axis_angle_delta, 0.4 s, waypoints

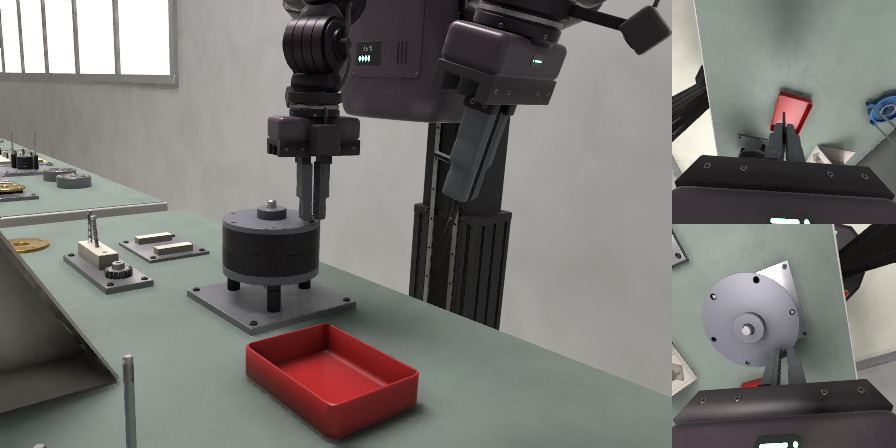R 376 128 138, -1 0 -100, -97 25 1, 9. L 459 428 222, 4 -26 -97, 99 14 0, 5. Base. Camera 855 725 293, -64 -74 -22, -76 65 4

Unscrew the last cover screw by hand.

right position: 0.1 -0.2 -0.1; rotation: 0.01 -0.01 1.00 51.2; gripper: 0.6
left position: 0.0 -0.1 0.0; rotation: 0.80 0.03 -0.60 0.4; gripper: 0.0
base: 0.0 0.0 0.0
